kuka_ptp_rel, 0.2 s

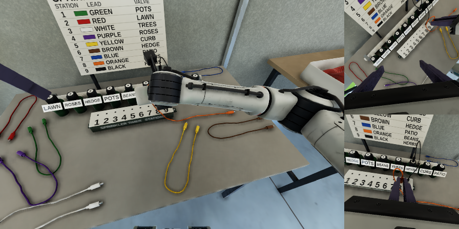R joints 74 11 -81 104 31 -87 74, 542 60 140, 70 18 -69, 25 -97 0, 11. L joints 150 78 -126 111 107 -89 6, 427 368 277, 31 -15 -94, -43 -90 0, 128. Torso joints 333. Base. Head 0 50. Camera 147 0 498, 64 0 -76, 0 -100 0

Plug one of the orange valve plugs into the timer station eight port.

R: PTP_REL {A1 -2.25, A2 -0.51, A3 -3.63, A4 -3.56, A5 -3.69, A6 4.24, A7 1.75}
R: GRIP(0.0)
